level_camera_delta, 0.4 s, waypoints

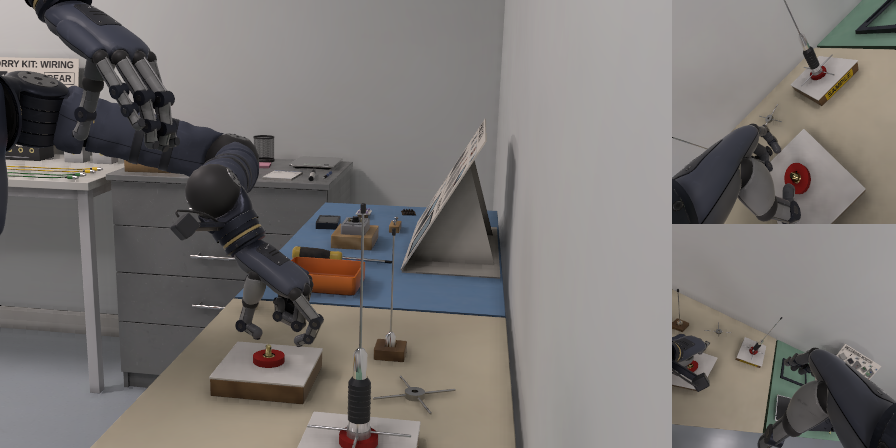R -222 102 836, 0 100 0, 89 0 -45, 96, tips 15 -12 123, 21 106 124, 4 106 125, -13 107 122, -28 104 102. L -72 398 990, -1 100 -1, -93 0 37, 30, tips 16 -16 107, 16 -78 108, 6 -44 64, -10 -42 56, -22 -42 51. Camera 450, 0 23 97, 100 -1 0

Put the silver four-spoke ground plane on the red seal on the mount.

R500500500 L643500467498514494502t500502501i500498501m500500510r500502508l500501506
